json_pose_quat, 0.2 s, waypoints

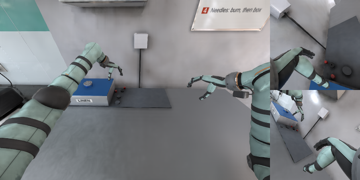R 514 -270 187, 20 26 -94, 86 41 30, 62, tips 13 2 105, 18 77 105, 3 77 105. L 718 147 149, 0 0 -100, -70 71 0, 81, tips 12 10 103, 17 -89 104, 4 -87 105. Base. Head 1 27. Camera 180 1 447, 79 2 -61, 2 -100 -1
{"right": {"position": [0.514, -0.270, 0.187], "rotation": [0.017, 0.518, 0.839, 0.166], "gripper": 0.062, "thumb": [0.013, 0.002, 0.105], "index": [0.018, 0.077, 0.105], "middle": [0.003, 0.077, 0.105]}, "left": {"position": [0.718, 0.147, 0.149], "rotation": [0.000, 0.378, -0.926, -0.001], "gripper": 0.081, "thumb": [0.012, 0.010, 0.103], "index": [0.017, -0.089, 0.104], "middle": [0.004, -0.087, 0.105]}, "base": [0.000, 0.000, 0.000], "head": [0.025, 0.473]}

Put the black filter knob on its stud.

{"right": {"position": [0.514, -0.269, 0.188], "middle": [0.004, 0.077, 0.105]}, "left": {"gripper": 0.064, "thumb": [0.013, 0.010, 0.104], "index": [0.013, -0.089, 0.104], "middle": [0.005, -0.040, 0.076]}, "head": [0.027, 0.474]}
